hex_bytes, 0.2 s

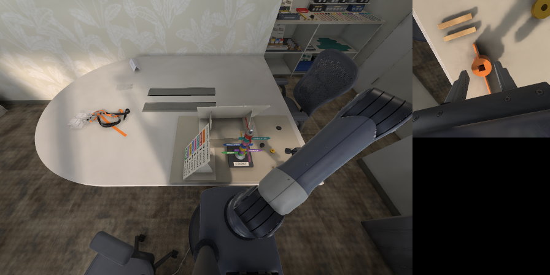R 500 764 313, 0 100 -1, -1 1 100, 48. Base. Head 0 56. Camera 818, 0 83 56, 100 0 0

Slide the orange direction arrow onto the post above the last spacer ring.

8097F58408008008008F4800800800800800
